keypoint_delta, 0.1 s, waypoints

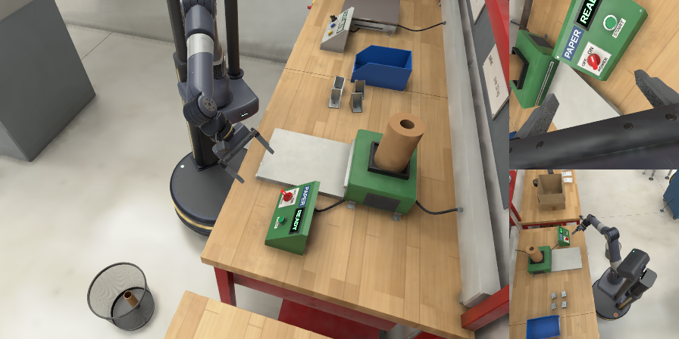R 5 751 639, 64 74 -20, -71 48 -52, 110. Camera 1831, 0 77 64, 100 -1 0

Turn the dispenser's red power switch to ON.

done
